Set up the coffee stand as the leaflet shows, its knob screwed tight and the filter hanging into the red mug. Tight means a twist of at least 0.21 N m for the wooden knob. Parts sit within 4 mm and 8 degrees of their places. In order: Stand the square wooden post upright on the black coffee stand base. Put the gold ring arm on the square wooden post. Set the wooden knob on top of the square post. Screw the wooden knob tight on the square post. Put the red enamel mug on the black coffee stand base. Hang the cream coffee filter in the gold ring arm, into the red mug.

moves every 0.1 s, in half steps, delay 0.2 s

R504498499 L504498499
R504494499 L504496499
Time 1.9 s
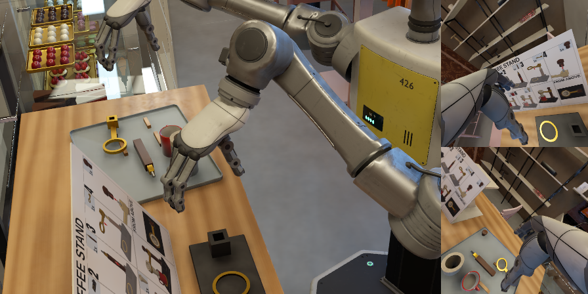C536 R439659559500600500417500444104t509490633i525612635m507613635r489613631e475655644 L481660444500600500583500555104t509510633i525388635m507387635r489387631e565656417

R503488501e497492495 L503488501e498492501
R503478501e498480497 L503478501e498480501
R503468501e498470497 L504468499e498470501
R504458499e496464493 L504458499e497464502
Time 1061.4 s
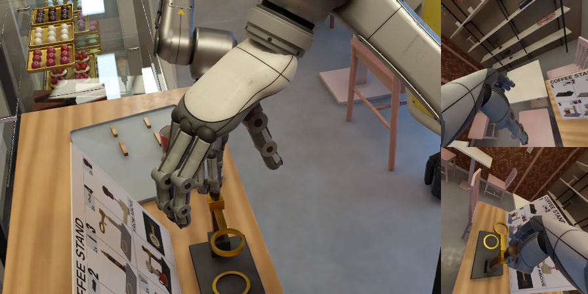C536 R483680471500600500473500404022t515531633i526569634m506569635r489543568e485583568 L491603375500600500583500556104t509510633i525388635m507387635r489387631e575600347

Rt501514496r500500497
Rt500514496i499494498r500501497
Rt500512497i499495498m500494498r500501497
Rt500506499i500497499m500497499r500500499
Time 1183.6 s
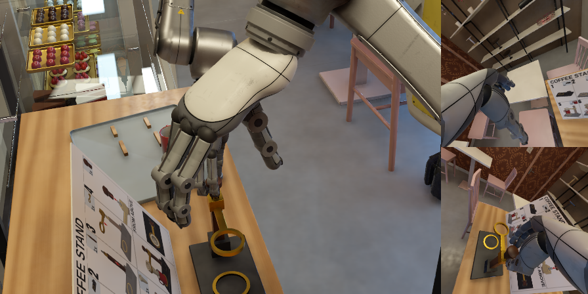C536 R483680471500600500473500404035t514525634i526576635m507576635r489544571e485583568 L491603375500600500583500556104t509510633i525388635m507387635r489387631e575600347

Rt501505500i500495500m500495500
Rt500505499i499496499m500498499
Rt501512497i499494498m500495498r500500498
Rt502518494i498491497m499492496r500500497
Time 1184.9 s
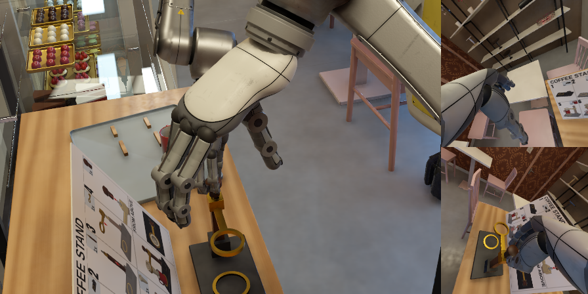C536 R483680471500600500473500404022t515531634i525569635m506570634r489544564e485583568 L491603375500600500583500556104t509510633i525388635m507387635r489387631e575600347

hold
Ri499501500m500501500
Rt500499500i500502500m500502500
Rt499496500i500504500m500504500
Ri500504500
Ri500504500r500500501
Rr500499503
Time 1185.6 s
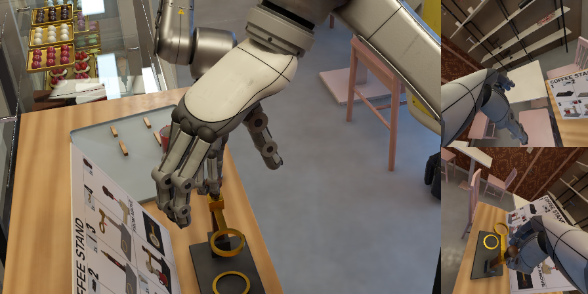C536 R483680471500600500473500404032t515526634i526574635m506575635r489544566e485583568 L491603374500600500583500556104t509510633i525388635m507387635r489387631e575600347

Rm500501500r500499504
hold
Rr500500502
hold
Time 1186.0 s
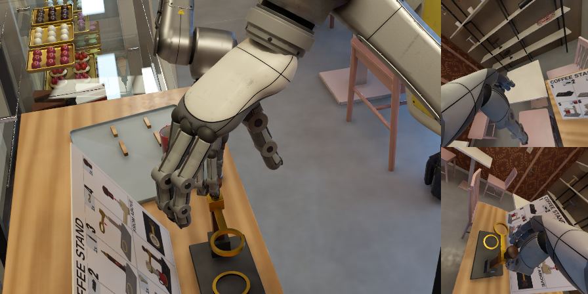C536 R483680471500600500473500404035t514525634i526576635m507576635r489543570e485583568 L491603374500600500583500556104t509510633i525388635m507387635r489387631e575600347

Rt500503500i500497500m500498500r500500501
Rt501505500i500496500m500496500
Ri500496500
Rt501504500i500496500m500496500
Rt500499500i500496500m500496500
Rt500502500i500499500m500501500
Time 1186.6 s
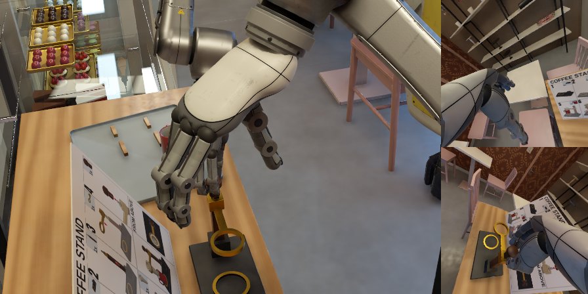C536 R483680471500600500473500404027t515529634i526572635m506572635r489543571e485583568 L491603375500600500583500556104t509510633i525388635m507387635r489387631e575600347

Rt501511498i499497499m500497499r500501498
Rt502520494i499493497m500494497r500500497
Rt502523493i499490497m500490497r500500497
Rt502521493r500500497
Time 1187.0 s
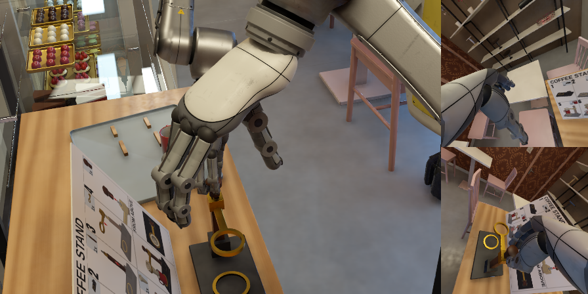C536 R483680471500600500473500404024t515531634i525570635m507571635r489544570e485583568 L491603374500600500583500556104t509510633i525388635m507387635r489387631e575600347

Rt502521493i498488497m500489496r500500497
Rt502521493i498489497r500500497
Rt501521493m499490496r500501497
Rt501520494i498491497m499491497r500501497
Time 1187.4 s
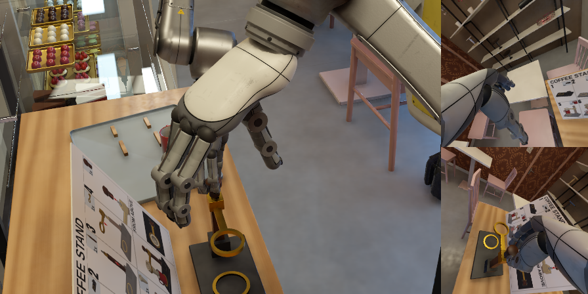C536 R483680471500600500473500404022t516532634i526569635m507570634r489543565e485583568 L491603375500600500583500556104t509510633i525388635m507387635r489387631e575600347

Rt501519494m500492497r500501497
Rt500510498i499496499m500496499r500500499
Rt500501500i501500500m501500500r500499502
Rt500499500m500501500
Ri500501500
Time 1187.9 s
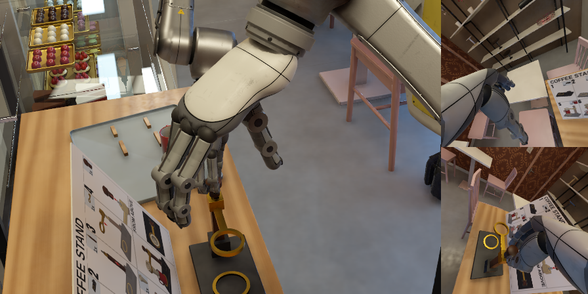C536 R483680471500600500473500404023t515531634i525569635m507570635r489544562e485583568 L491603375500600500583500556104t509510633i525388635m507387635r489387631e575600347

Ri500501500m500501500
Rt500500499i500502500m500501500
Rt499496500i500505500m500505500
Rt499495500m500505500r500500503
Ri500504500r500500505
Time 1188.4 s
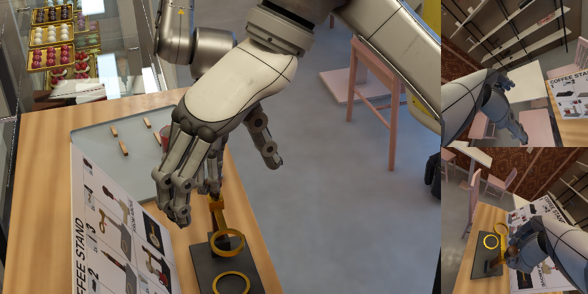C536 R483680471500600500473500404028t515528634i526572635m507573635r489543565e485583568 L491603374500600500583500556104t509510633i525388635m507387635r489387631e575600347

Rt500498500r500500505
Rr500500504
hold
hold
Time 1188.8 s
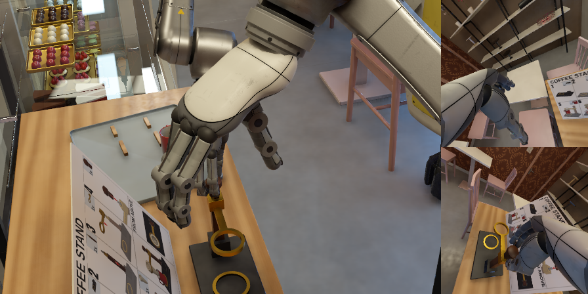C536 R483680471500600500473500404036t514525634i526576635m507577635r489543571e485583568 L491603374500600500583500556104t509510633i525388635m507387635r489387631e575600347

hold
Rt501503500i500497500m500497500
Rt501505500i500496500m500496500
Ri500496500m500496500
Rt501504500i500496500m500496500
Rt501503500i500496500m500496500
Rt500501500i499500500m501500500
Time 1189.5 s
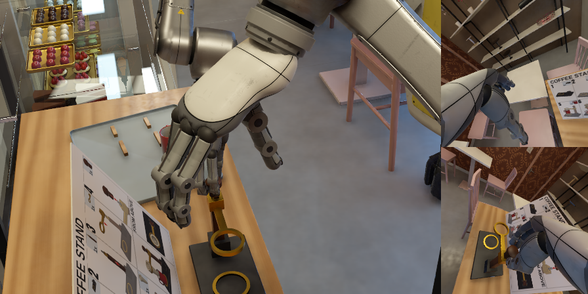C536 R483680471500600500473500404028t515529634i526572635m507573635r489543571e485583568 L491603375500600500583500556104t509510633i525388635m507387635r489387631e575600347

Rt501510498i499497499m500497499r500500498
Rt502519495i499493498m499493497r500500497
Rt502523493i499490497m499490496r500500497
Rt502521493r500500497
Rt501519494i498490497m500490497r500500497
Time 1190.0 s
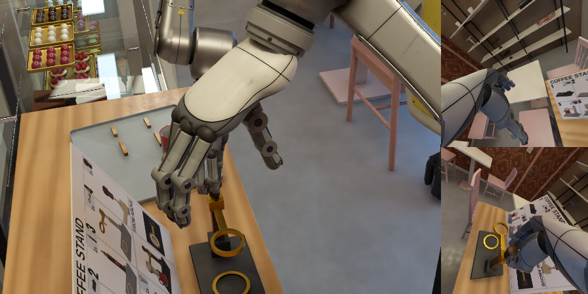C536 R483680471500600500473500404022t515532634i526570635m506571635r489543569e485583568 L491603375500600500583500556104t509510633i525388635m507387635r489387631e575600347

Rt501514496i499492498m500492498r500500497
Rt501514496m500493498r500500497
Rt501514496i499493498r500501497
Rt501513497i499494499m500494498r500501497
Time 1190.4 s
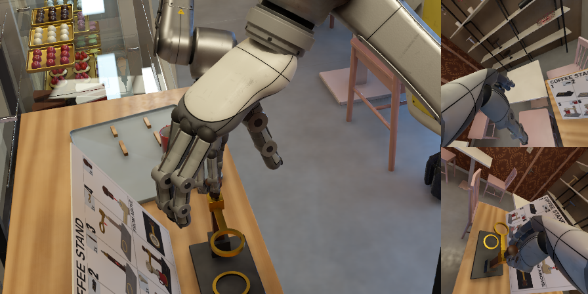C536 R483680471500600500473500404022t515532634i526569635m507570635r489543565e485583568 L491603374500600500583500556104t509510633i525388635m507387635r489387631e575600347

Rt500507498i499497499m500497499r500500499
Rt500501500i500499500m500499500r500499502
Rt500499500i500501500m500501500
hold
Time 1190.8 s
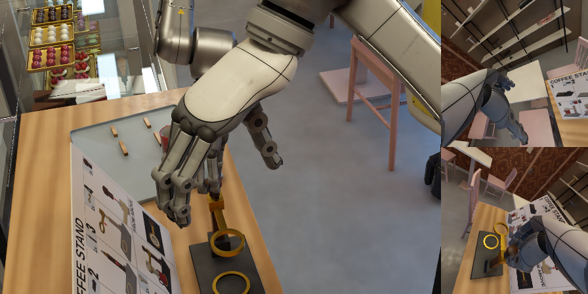C536 R483680471500600500473500404023t515531634i526569635m507570635r489544562e485583568 L491603375500600500583500556104t509510633i525388635m507387635r489387631e575600347

Ri500501500m500501500
Rt500500499i500502500m500502500
Rt499496500i500505500m500505500
Rt499495500i500505500m500505500r500500503
Ri500504500r500500505
Rt500498500r500500505
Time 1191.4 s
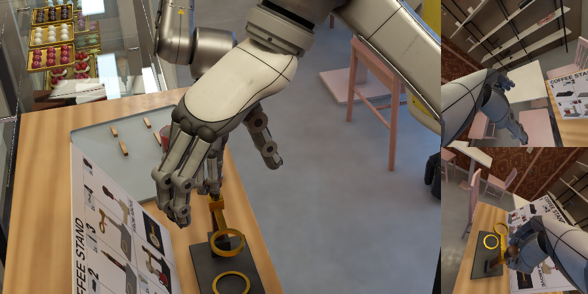C536 R483680471500600500473500404033t515526634i526574635m507575635r489543565e485583568 L491603374500600500583500556104t509510633i525388635m507387635r489387631e575600347

hold
Rr500500502
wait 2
Rt501504500i500497500m500497500
Rt501505500i500496500m500495500
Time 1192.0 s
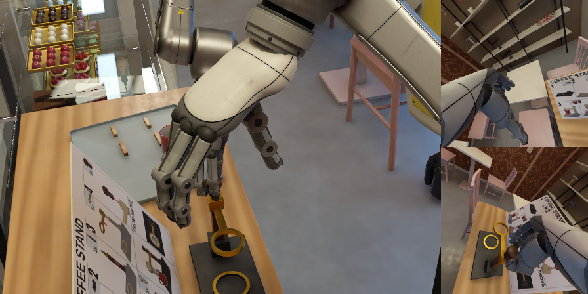C536 R483680471500600500473500404036t514524634i526576635m507577635r489543571e485583568 L491603375500600500583500556104t509510633i525388635m507387635r489387631e575600347

Ri500496500
Rt501504500i500496500m500495500
Rt501504500i500496500
Rt500502500i499499500m500499500
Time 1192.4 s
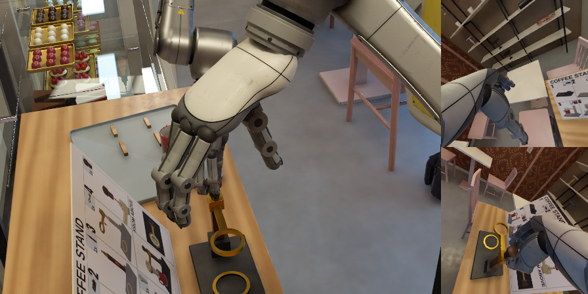C536 R483680471500600500473500404027t515529634i526572635m507572635r489543571e485583568 L491603375500600500583500556104t509510633i525388635m507387635r489387631e575600347

Rt501511497i499496499m500495498r500501498
Rt501518494i499493497m500492496r500500497
Rt501518494r500500497
Rt501518495i499491498m500490497r500500497
Rt501519495m500490497r500500497
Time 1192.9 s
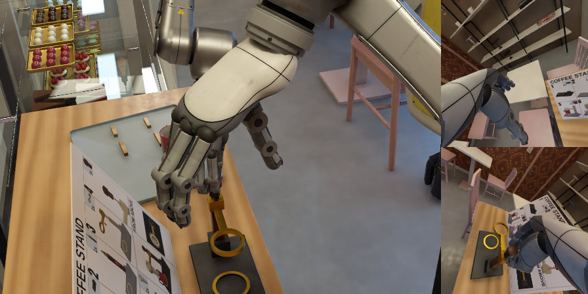C536 R483680471500600500473500404022t516532633i526569634m507570635r489543568e485583568 L491603375500600500583500556104t509510633i525388635m507387635r489387631e575600347

Rt501519495r500500497
Rt501519494r500500497
Rt501510497i499496498m500495498r500500499
Rt500500499i500500499m499500500r500500502
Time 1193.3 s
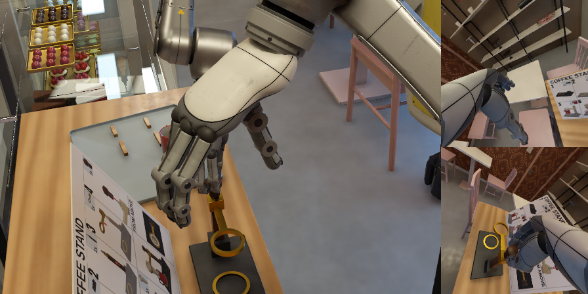C536 R483680471500600500473500404022t515531634i526569635m507570635r489544564e485583568 L491603375500600500583500556104t509510633i525388635m507387635r489387631e575600347

Rt500499500i500501500m500501500
hold
Rt500500501i500501500m500501500
Rt500499500i500501500m500501500
Rt499496500i500505500m500506500
Rt499495499i500505500r500500502
Rt499497500m500504500r500500503
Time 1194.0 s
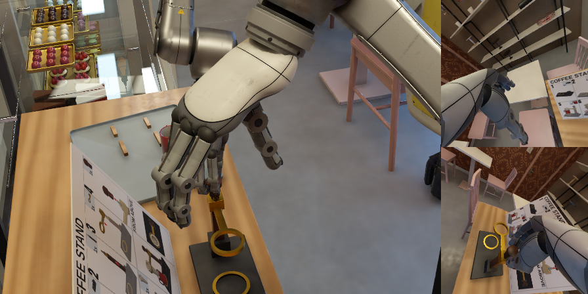C536 R483680471500600500473500404027t515528634i526571635m507572635r489544567e485583568 L491603374500600500583500556104t509510633i525388635m507387635r489387631e575600347

Ri500502500r500500504
hold
hold
hold
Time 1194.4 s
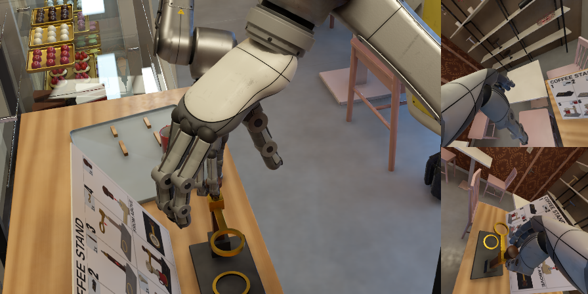C536 R483680471500600500473500404036t514524634i526575635m507577635r489543570e485583568 L491603374500600500583500556104t509510633i525388635m507387635r489387631e575600347

hold
Rt501504500i500498501m500496500
Rt501506500i500496501m500495500
Rm500495500
Rt501505500i500494500m500495500
Rt500505499i499496499m500498499
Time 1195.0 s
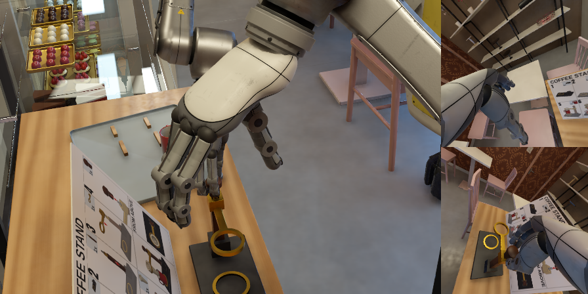C536 R483680471500600500473500404029t515529634i526573636m507573635r489544571e485583568 L491603374500600500583500556104t509510633i525388635m507387635r489387631e575600347

Rt501513496i499493497m500495497r500500497
Rt501518494i499493497m500493496
Rt501516495m500493497r500500497
Rt501517495i499493498m499493498r500500497
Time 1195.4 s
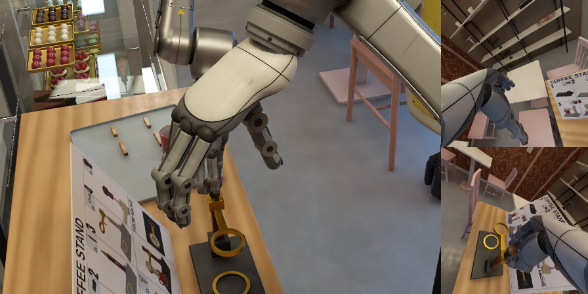C536 R483680471500600500473500404023t515531634i526569635m507571635r489544569e485583568 L491603375500600500583500556104t509510633i525388635m507387635r489387631e575600347

Rt501517495i498492498m499492498r500500497
Rt501519494i498491498m500491497r500500497
Rt501519494m500491497r500501497
Rt501519495r500501497
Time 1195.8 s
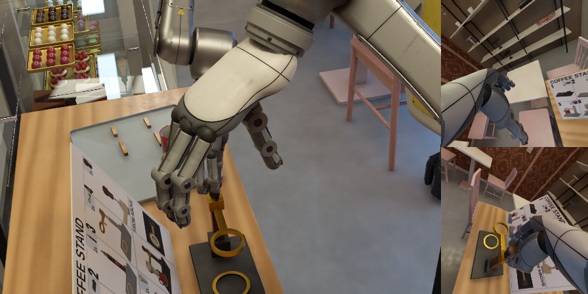C536 R483680471500600500473500404022t516532634i525569635m506570635r489544566e485583568 L491603375500600500583500556104t509510633i525388635m507387635r489387631e575600347

Rt500510498i500496499m500496499r500500499
Rt500501500i500501500m499500500r500499502
Rt500499500m500501500
Ri500501500
